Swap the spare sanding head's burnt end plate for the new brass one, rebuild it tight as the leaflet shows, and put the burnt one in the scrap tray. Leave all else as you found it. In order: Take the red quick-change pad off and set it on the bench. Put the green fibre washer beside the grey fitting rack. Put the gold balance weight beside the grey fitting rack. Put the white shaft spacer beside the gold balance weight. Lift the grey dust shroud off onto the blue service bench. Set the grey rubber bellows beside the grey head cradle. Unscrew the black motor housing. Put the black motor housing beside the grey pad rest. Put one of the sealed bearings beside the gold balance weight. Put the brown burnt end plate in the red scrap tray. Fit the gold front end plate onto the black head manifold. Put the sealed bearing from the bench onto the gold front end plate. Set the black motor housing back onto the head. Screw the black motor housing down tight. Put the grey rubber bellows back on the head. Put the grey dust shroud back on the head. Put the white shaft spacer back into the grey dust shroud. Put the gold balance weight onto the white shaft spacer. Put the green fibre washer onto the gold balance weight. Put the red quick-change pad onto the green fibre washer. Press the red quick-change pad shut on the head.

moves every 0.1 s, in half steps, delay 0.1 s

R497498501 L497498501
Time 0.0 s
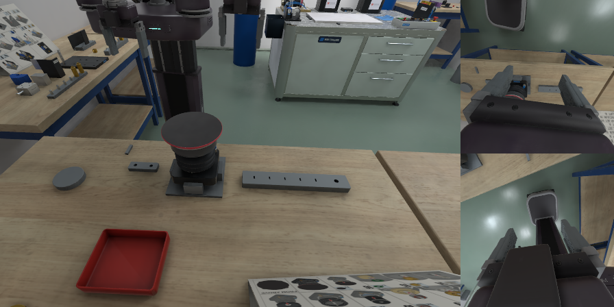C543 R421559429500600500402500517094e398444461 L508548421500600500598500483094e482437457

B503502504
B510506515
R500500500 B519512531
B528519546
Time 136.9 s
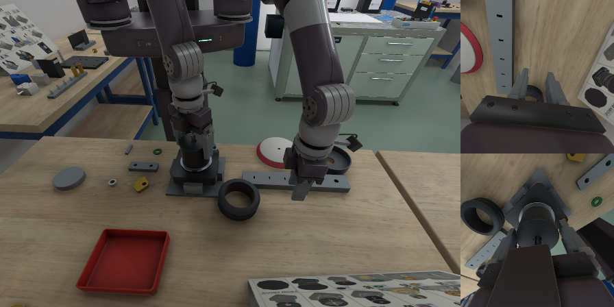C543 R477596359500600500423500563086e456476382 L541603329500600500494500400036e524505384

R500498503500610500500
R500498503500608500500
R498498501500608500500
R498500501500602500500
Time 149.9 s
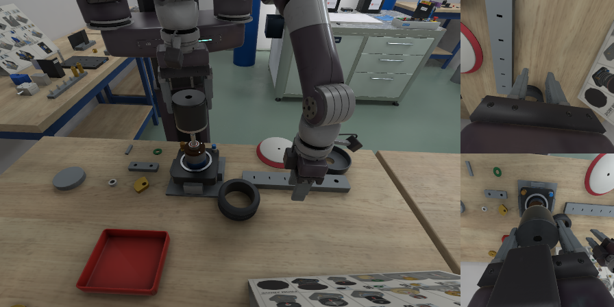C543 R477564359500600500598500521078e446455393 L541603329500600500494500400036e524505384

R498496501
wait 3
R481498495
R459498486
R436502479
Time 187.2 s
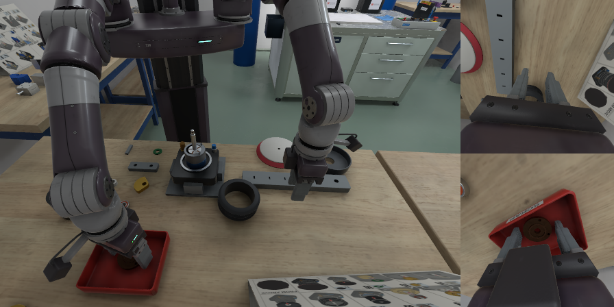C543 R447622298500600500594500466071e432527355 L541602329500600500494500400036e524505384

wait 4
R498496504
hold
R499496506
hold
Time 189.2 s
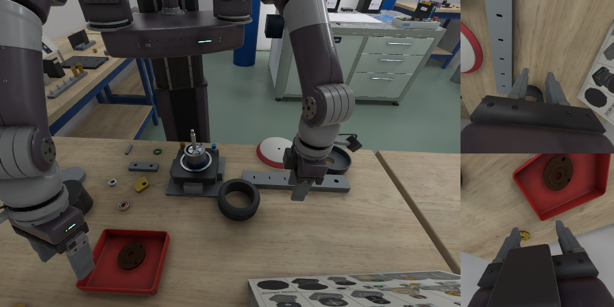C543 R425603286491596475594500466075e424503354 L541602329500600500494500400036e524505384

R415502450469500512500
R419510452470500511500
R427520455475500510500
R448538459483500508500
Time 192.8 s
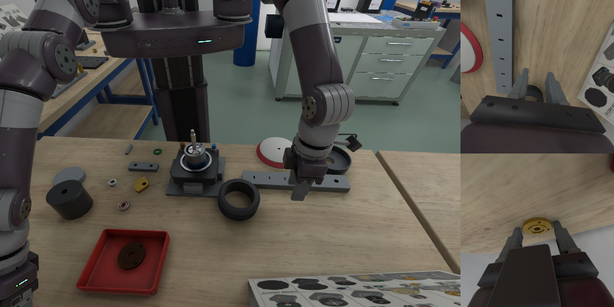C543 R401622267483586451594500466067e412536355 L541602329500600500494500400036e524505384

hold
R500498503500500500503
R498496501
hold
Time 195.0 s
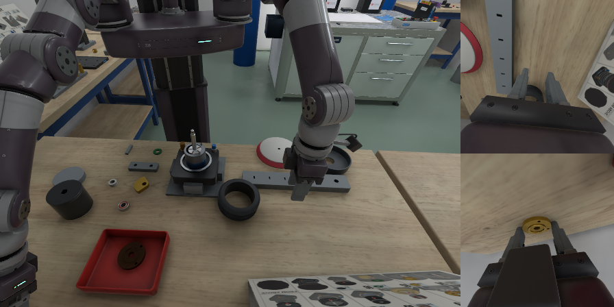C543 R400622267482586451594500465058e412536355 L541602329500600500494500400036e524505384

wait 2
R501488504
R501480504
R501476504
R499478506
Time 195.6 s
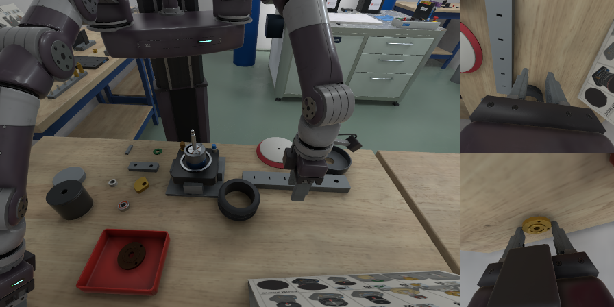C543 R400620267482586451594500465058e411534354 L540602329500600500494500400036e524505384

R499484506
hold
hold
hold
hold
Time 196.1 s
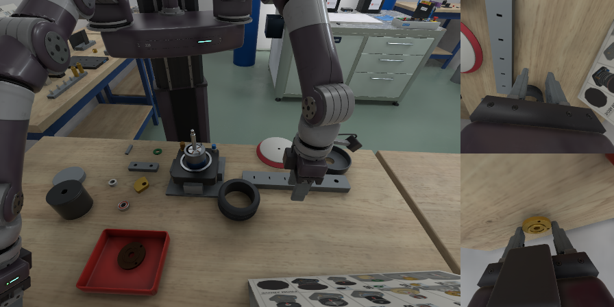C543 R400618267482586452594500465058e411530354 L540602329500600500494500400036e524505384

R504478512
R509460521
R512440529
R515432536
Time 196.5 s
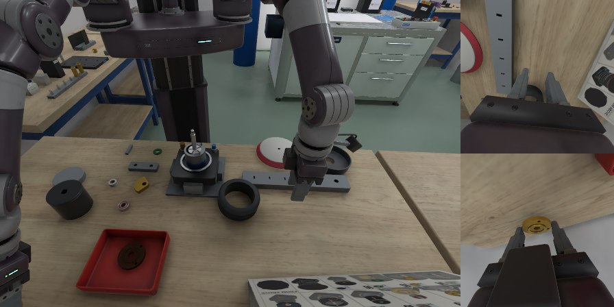C543 R401613269482585451594500465058e412523353 L540603329500600500494500400036e524505384

R515426539
R517426538
R522432541
R531440547
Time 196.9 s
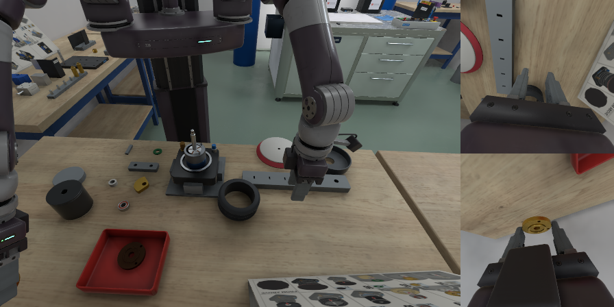C543 R405598276482585451594500465058e413504356 L541602329500600500494500400036e524505384

R538450552
R543458555500502500500
R548466559500504500500
R552472561503504500500
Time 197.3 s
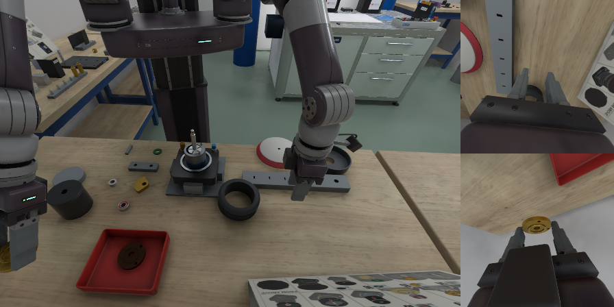C543 R413589286482585451594499465058e418492364 L541602329500600500494500400036e524505384

R555474561503504500500
R555472558
R553470558500504500500
R550470557
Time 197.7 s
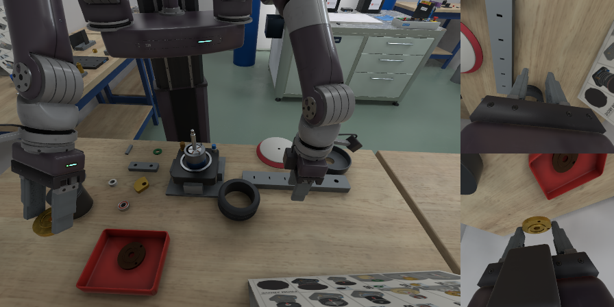C543 R424583298481585452593500462058e424484373 L541603329500600500494500400036e524505384

R550472557e523478543 Le500502500
R550472557502504499500e523478543
R551472559
R553470558501504502500
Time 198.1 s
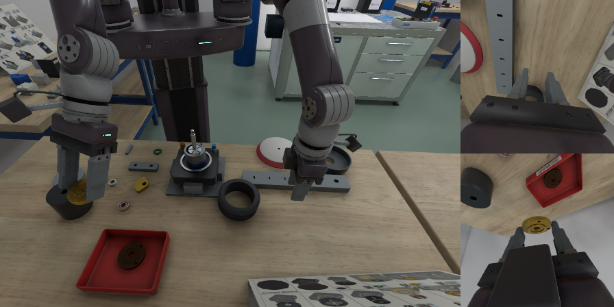C543 R435577310480585452592499460058e429479383 L541602329500600500494500400036e524505384

R552472561
R551472562500504500500
R550474560
R548478559502502499500
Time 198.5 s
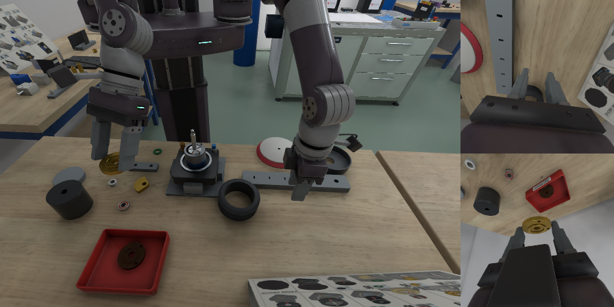C543 R446572322478585452591499458058e434473392 L541603329500600500494500400036e524505384

R548482559503502500500
R551486559
R552492561500502500500
R552496561
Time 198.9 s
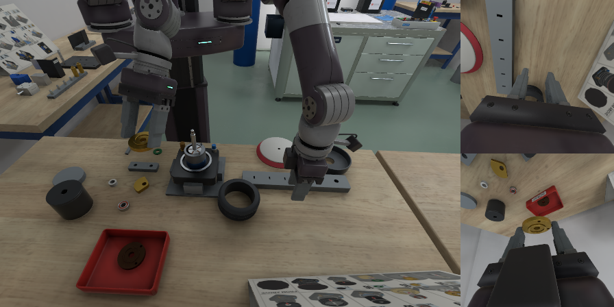C543 R456568335478585453590500457058e438470399 L541602329500600500494500400036e524505384

R554500562
R553502565
R550504565
R548506562
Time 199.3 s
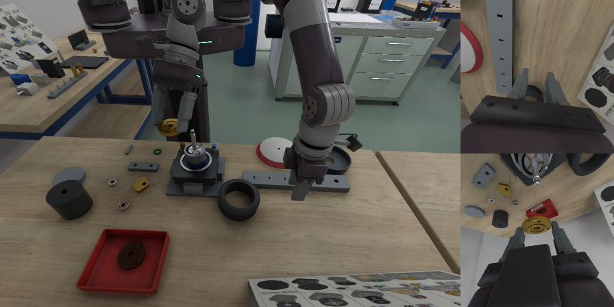C543 R468569348477585453590500456058e443470405 L541602329500600500494500400036e524505384

R545510554
R536514543
R522522526
R506526511
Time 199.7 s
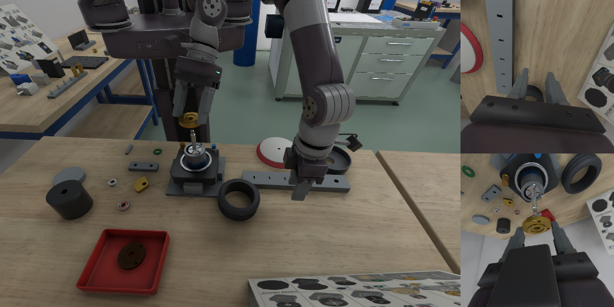C543 R477572358477585453590500456058e449471409 L541602329500600500494500400036e524505384

R500518503
hold
hold
hold
R497498502
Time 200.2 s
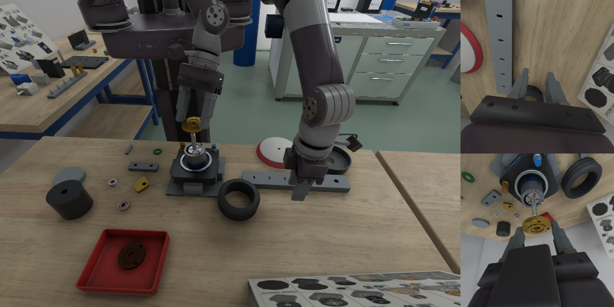C543 R477575358477585453590500456058e450474409 L541603329500600500494500400036e524505384

hold
R497500500
R496502498
R494504499
R494504499
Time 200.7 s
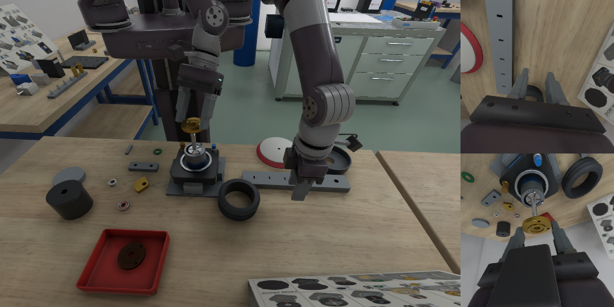C543 R477576358477585453590500456058e450474408 L541603329500600500494500400036e524505384

R494504499500502500500
R494504499
hold
R497498500
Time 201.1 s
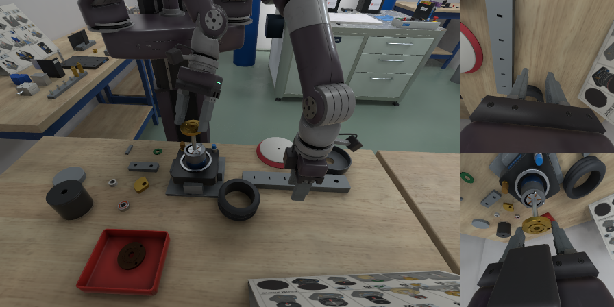C543 R476577357477585453590500456058e451475408 L541603329500600500494500400036e524505384

hold
hold
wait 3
R497500500
hold
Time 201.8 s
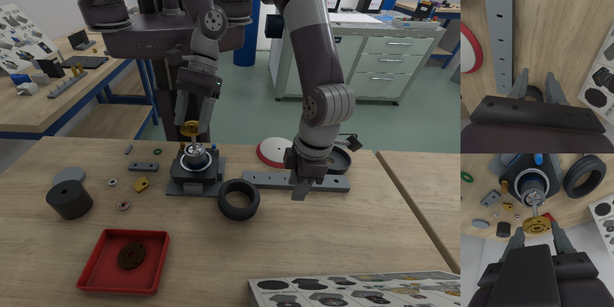C543 R476577357477585453590500456058e451475408 L541603329500600500494500400036e524505384

hold
hold
R497500502
R497502502
R497504502
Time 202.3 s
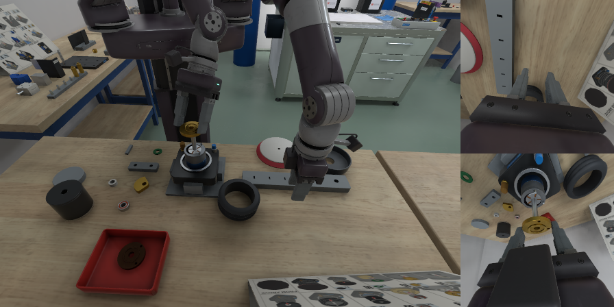C543 R476578356477585453590500456058e451475407 L541603329500600500494500400036e524505384

R497506502
R497506502
R498504501
R500504500
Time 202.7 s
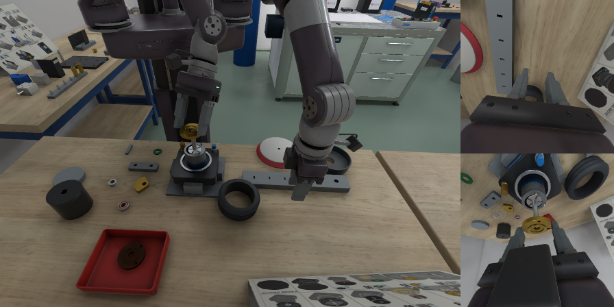C543 R475579357477585453590500456058e451476407 L541603329500600500494500400036e524505384

R498504501
R498506501
R497506502
R497506502
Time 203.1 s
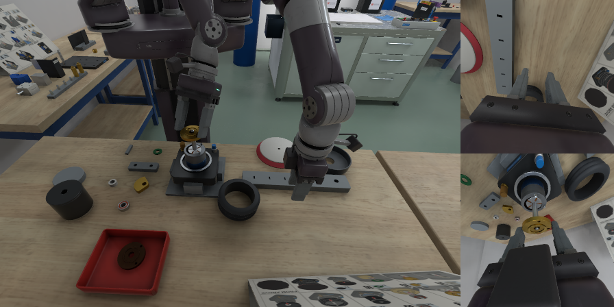C543 R476581356477585453590500455058e452478407 L541602329500600500494500400036e524505384

R497498502
hold
hold
hold
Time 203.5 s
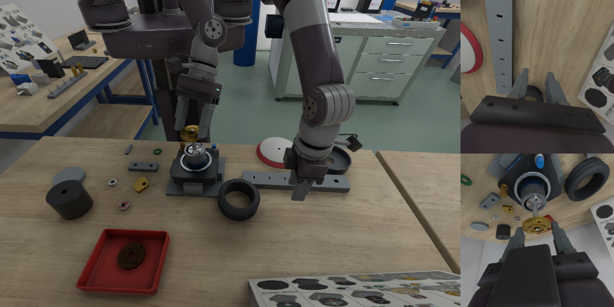C543 R475581356477585453590500456058e452478407 L541603329500600500494500400036e524505384

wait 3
R500496503
R501496504
R501496504
R501496504
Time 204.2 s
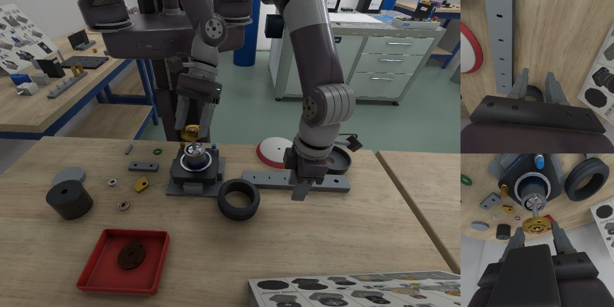C543 R476581357477585453590500456058e452477407 L541603329500600500494500400036e524505384

hold
R498498501
R498502501
R498504501
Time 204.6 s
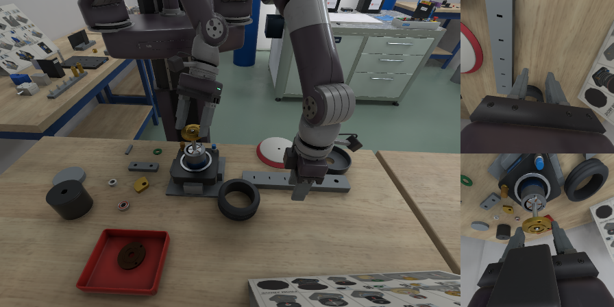C543 R476581357477585453590500456058e452477407 L541602329500600500494500400036e524505384

R497504502
R497502502
R497502502
R498502501
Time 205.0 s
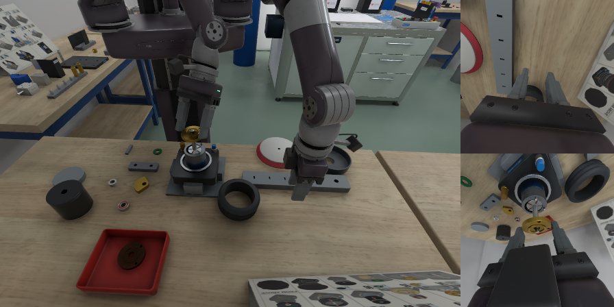C543 R476582357477585453590500456058e452478407 L541603329500600500494500400036e524505384

R498502501
R498502501
R498504501
hold
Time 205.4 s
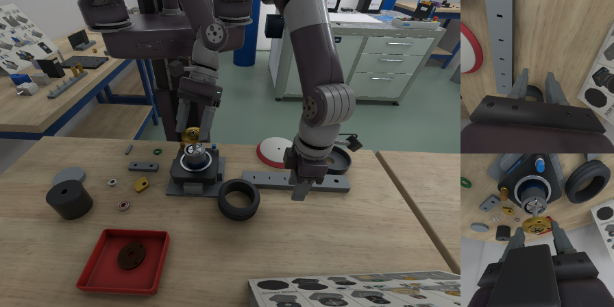C543 R476583357477585453590500456058e453479406 L541603329500600500494500400036e524505384

R497500502
hold
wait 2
R500500503
R500504503
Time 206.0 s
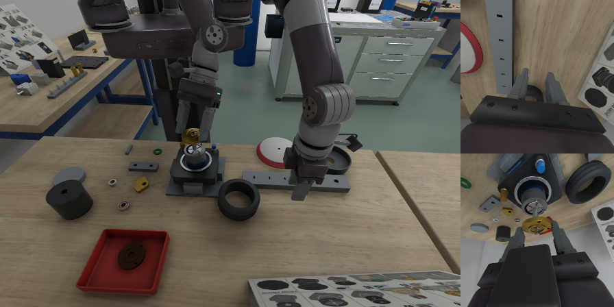C543 R476584357477585453590500456058e453479406 L541603329500600500494500400036e524505384

R500508503
R498508501
R498508501
R498508501
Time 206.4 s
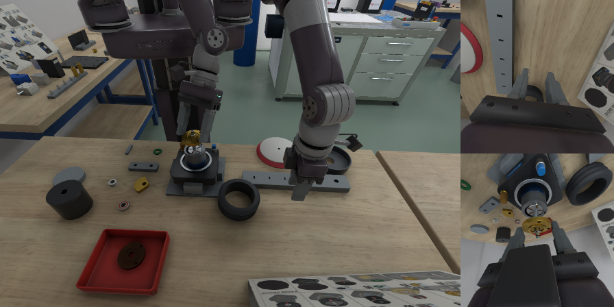C543 R476585357477585453590500455058e454481406 L541603329500600500494500400036e524505384

R498508501
R500508503
R498510504
R498510504
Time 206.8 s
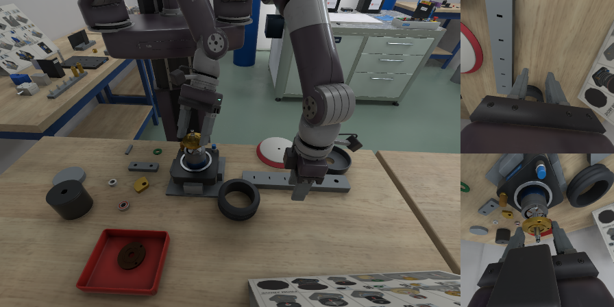C543 R476588357477585453590500455058e454483406 L541602329500600500494500400036e524505384

R498508501
R498508501
R498506501
hold
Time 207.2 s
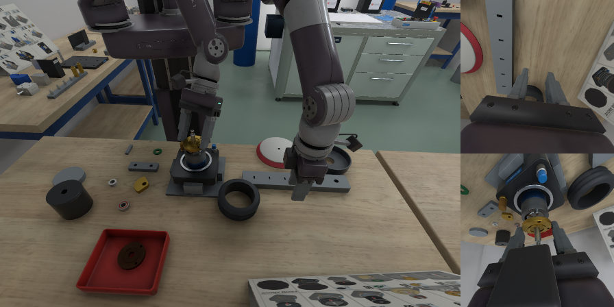C543 R476590357477585453590500456058e455484405 L541603329500600500494500400036e524505384

hold
hold
R498500501
R498502501
R497502502
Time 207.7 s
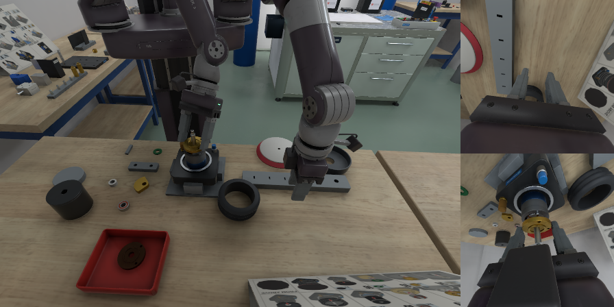C543 R476591357477585453590500456058e455485405 L541602329500600500494500400036e524505384

R497502502
R497502502
R498502501
R500502503
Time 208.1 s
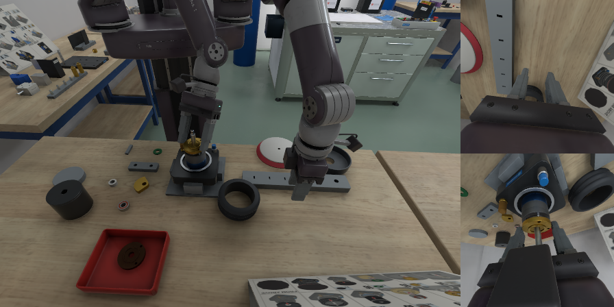C543 R476592357477585453590500456058e455486405 L541603329500600500494500400036e524505384

R498502504
R498502504
R497504502
R497506502503500500500
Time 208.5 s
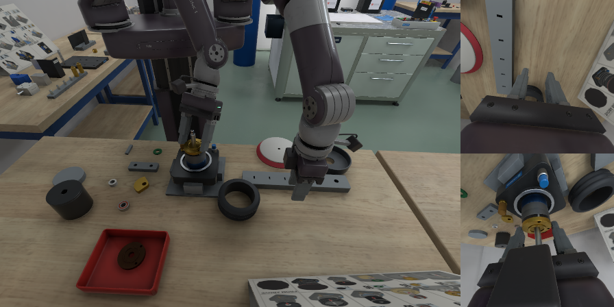C543 R476593357477585453590500456058e456486405 L541603329500600500494500400036e524505384

R500504503
R500502503
R500502503
R498504504
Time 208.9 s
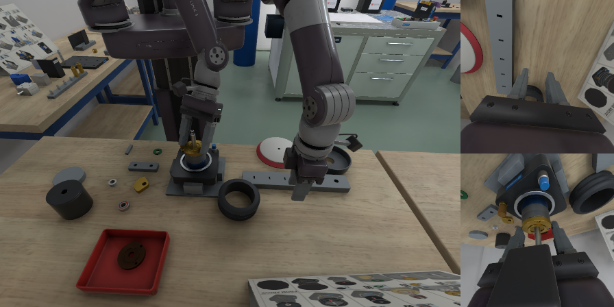C543 R476594357477586454589500455058e456487404 L541603329500600500494500400036e524505384

R497504502
R498498501500500500500
hold
hold
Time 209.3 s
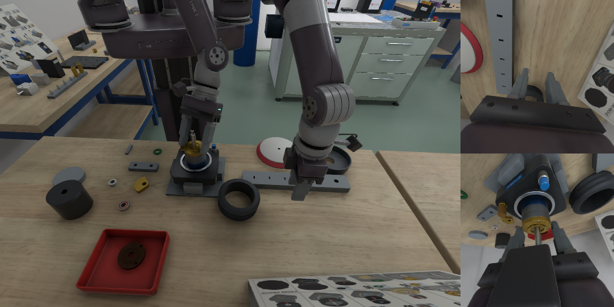C543 R476594357477586454590500455058e456487404 L541603329500600500494500400036e524505384

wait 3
R498498501500500500515
R498498501500500500513
hold
hold
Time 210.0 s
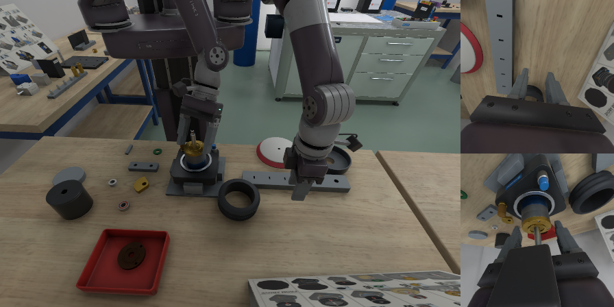C543 R476594357477586454590500455071e456487404 L541602329500600500494500400036e524505384

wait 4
R500478503
R500454503
R499430498
R496418495502500499497
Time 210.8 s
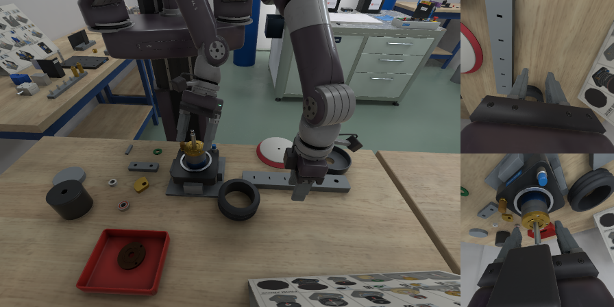C543 R476590357477586454590500456071e455484405 L541603329500600500494500400036e524505384

R483422488506502498507
R464438480511502494490
R444470470518504491494
R430498463524504489490
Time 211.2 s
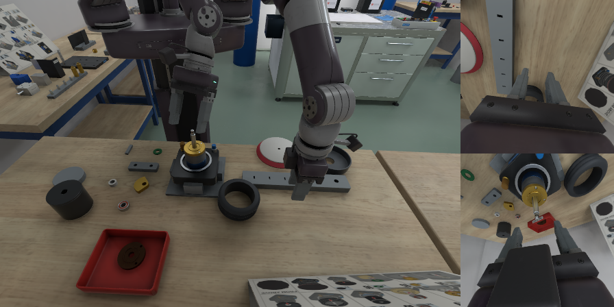C543 R473575355479588457589500455066e448471406 L541602329500600500494500400036e524505384

R425512459526504488500
R426516461525504486493
R426516461525504486500
R425514459525504486494
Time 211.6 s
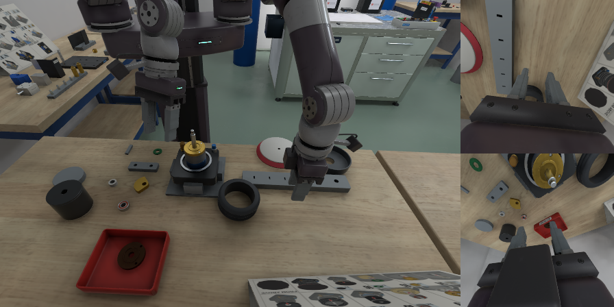C543 R458576346487596475588500453051e439467396 L541603329500600500494500400036e524505384

R425514459525502486500e453512440
R425518462523502487497
R436534466520502490500
R449554471512500493500
